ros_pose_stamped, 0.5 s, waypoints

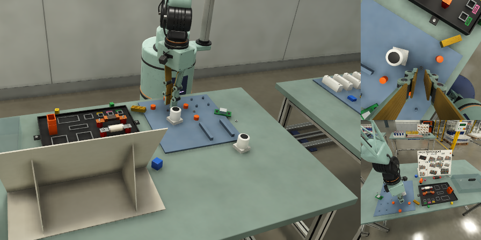R 516 -196 853, 0 0 -100, -93 -37 0, 20. Base. Camera 1671 -718 1617, -74 37 -56, 38 92 10
pose: {position: {x: 0.5164, y: -0.1956, z: 0.8534}, orientation: {x: -0.828, y: 0.560, z: -0.002, w: 0.000}}
gripper: {position: 0.0201}
base: {forward: 0.0000, left: 0.0000, turn_left: 0.000}

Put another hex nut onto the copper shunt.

pose: {position: {x: 0.5157, y: -0.1947, z: 0.8297}, orientation: {x: -0.828, y: 0.561, z: -0.001, w: 0.002}}
base: {forward: 0.0000, left: 0.0001, turn_left: 0.000}
